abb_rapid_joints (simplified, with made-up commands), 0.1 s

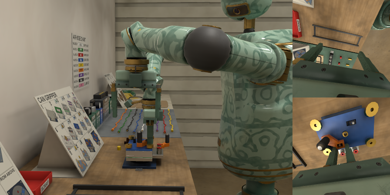R joints 110 7 -119 102 -101 71 -111, 399 3 90, 1 1 -100, 3 -100 -1, 23. L joints 106 56 -88 116 139 -119 13, 423 254 233, 1 1 -100, -100 -3 -1, 108. Torso joints 352. Base. Camera 324 1140 384, 8 -99 -12, -100 -8 0
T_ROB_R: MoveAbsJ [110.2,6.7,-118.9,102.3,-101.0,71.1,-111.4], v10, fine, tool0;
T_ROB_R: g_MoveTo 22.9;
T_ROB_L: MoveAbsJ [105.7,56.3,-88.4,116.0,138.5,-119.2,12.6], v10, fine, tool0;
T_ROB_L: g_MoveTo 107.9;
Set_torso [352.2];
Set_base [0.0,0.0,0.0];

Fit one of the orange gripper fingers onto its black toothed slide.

T_ROB_R: MoveAbsJ [109.8,6.4,-119.1,102.0,-101.3,70.8,-111.1], v30, fine, tool0;
T_ROB_R: g_MoveTo 0.2;
